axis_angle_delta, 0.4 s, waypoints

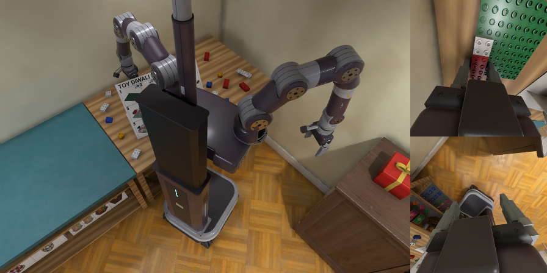R 286 -429 134, 0 0 -100, -67 -74 0, 94. L 207 611 27, 0 0 -100, -28 -96 0, 41. Base. Camera -508 -346 1148, 47 29 -83, 54 -84 0

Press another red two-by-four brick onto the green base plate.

right position: 0.0 0.0 0.0; rotation: -0.67 0.42 0.61 0.1
left position: 0.1 -0.1 2.8; rotation: -0.97 0.19 0.15 0.2
base: 0.0 0.0 0.0
